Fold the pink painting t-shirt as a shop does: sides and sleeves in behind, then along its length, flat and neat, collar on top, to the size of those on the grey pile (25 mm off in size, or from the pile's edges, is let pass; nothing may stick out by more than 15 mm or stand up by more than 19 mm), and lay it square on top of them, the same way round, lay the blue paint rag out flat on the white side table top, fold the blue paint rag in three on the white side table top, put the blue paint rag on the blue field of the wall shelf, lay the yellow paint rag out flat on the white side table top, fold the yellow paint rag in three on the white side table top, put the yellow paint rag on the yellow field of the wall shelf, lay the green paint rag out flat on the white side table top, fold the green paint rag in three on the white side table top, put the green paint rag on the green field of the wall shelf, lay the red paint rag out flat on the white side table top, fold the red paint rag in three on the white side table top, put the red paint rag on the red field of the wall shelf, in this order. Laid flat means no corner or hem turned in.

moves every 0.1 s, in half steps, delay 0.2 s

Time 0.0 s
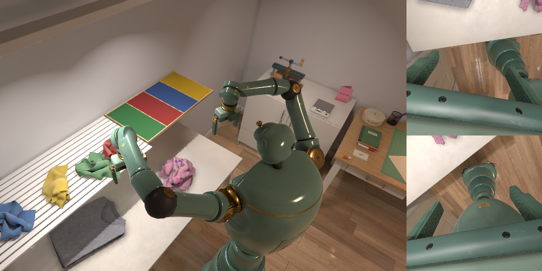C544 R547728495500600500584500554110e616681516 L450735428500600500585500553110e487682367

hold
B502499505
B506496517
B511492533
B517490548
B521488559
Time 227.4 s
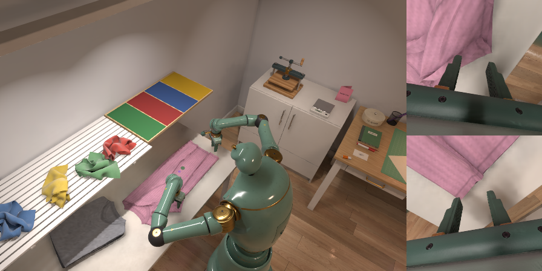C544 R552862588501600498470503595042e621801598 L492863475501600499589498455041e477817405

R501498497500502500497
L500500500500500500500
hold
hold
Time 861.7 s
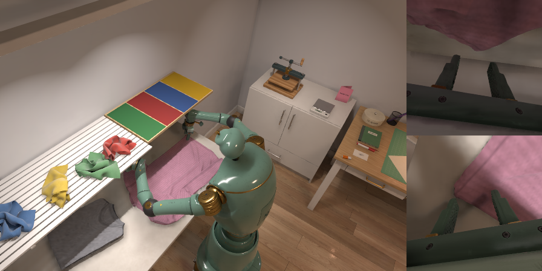C544 R502870625489599501526503403055e580818614 L411865547454570555422499437046e463830450

hold
hold
R502498499498508501500 L500500500
R501498502498516501500 L496500500499500498500
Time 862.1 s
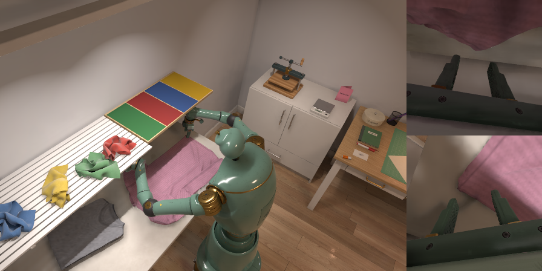C544 R502867625489599500526503403055e580817614 L411864547454570555422499437046e464830450

R501498502500526500500 L494500501
R501498502497534499503 L495500503499502498500
R501498502497536499500 L494500501
R501498502498536501495 L495500503501502497500
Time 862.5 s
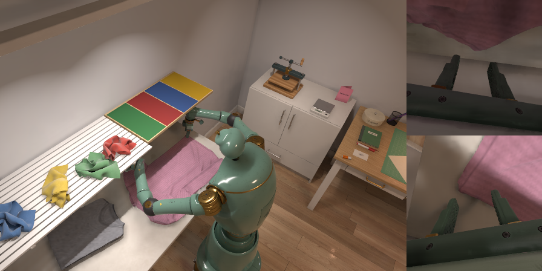C544 R502867625489599501508502400057e580816614 L410865548455571555422500437046e463830451

R500498500498536501500 L495502503
R501498502497538499500 L495500503
R499498503497536499500 L496500500499502498500
R499498503497536499500 L494502501
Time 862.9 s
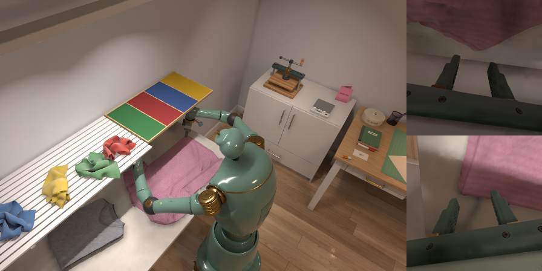C544 R502867626489599502483500401052e580816614 L409866548457571556421501438046e463830452

R501498502497536499500 L494502501499500498500
R501498502500536500500 L496500500501500497500
R501496502500538500503 L496500500501502497500
R501496502497538499500 L494502501
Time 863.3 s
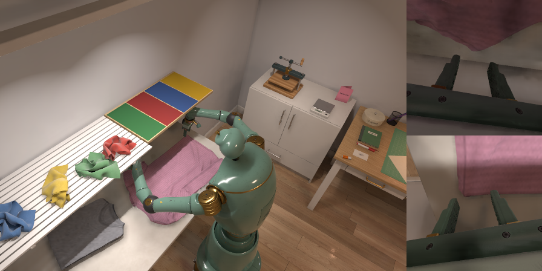C544 R502867627490599503456499410052e579815614 L407866549459572555421502439046e463829454

R501498502497536499495 L497502502
R501498502498536501494 L497502499499500498500
R501496502498536501500 L497502499
R501498502497536499500 L497504502
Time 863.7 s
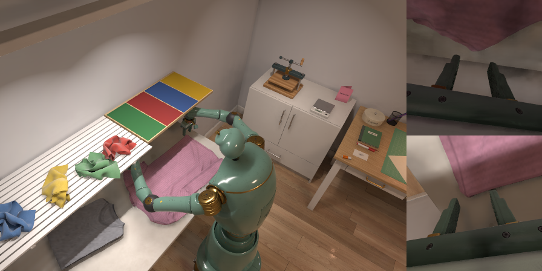C544 R502867628492600505430497429049e579813614 L406867549460573556421503439046e464829456

R499500503497536499500e492488498 L497504502500502500500
R499502503498536497500 L498504501
R501502502498536497500 L498502501499500498500
R500502504498536497500 L496506500499500498500
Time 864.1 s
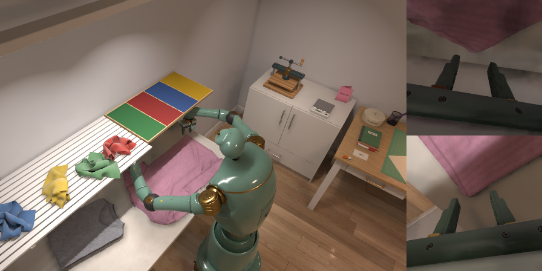C544 R502867628494600505413497451049e577811614 L405868550461573556420503440046e464828457

R499500506498536497500 L496504500
R499500503498536497503 L497504499
R501502502498536497500 L498502501499502498500
R500502504498536497496 L498504501
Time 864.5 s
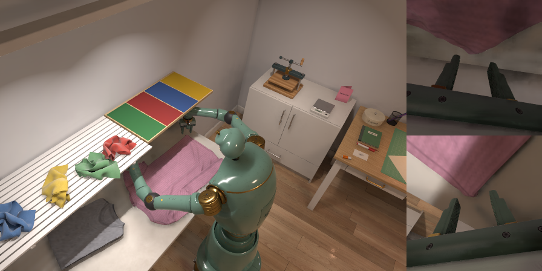C544 R501867629497600504404499473050e575811613 L404869550462574556420504440046e464828458

R500502504498536497500 L498504501
R499500503497536499500 L497506499
R499500503497538499500 L499506498
R500502504498536497500 L502506499
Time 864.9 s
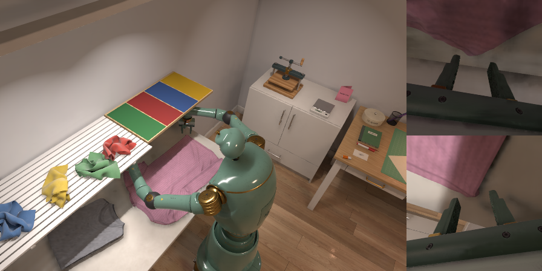C544 R502868630501600502400501501048e572810612 L404870550463574556419504441046e465828459

R499504503498536497500 L500506500
R498502501498536497503 L499508498
R499502503498536497500 L500506500
R499502503498536497495 L500506500
